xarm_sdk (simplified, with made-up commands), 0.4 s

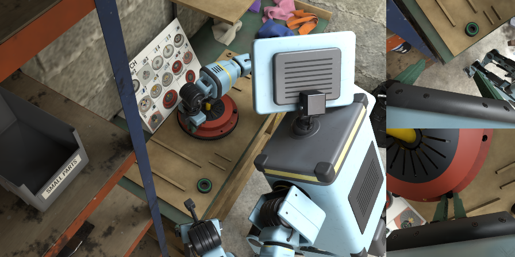R 537 48 74, 1 0 -100, -96 28 -1, 14. L 289 398 154, 33 -35 -88, -72 -70 0, 110. Base. Camera 89 724 1237, 31 -48 -82, -84 -55 0
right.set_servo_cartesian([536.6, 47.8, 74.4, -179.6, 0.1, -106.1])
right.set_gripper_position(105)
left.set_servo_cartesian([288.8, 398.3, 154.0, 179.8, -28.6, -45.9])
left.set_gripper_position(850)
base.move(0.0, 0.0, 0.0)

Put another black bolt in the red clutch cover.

right.set_servo_cartesian([536.6, 47.1, 71.4, -180.2, -0.1, -117.2])
right.set_gripper_position(1)
left.set_servo_cartesian([288.5, 398.3, 154.2, 179.8, -28.6, -45.9])
base.move(0.0, 0.1, 0.0)
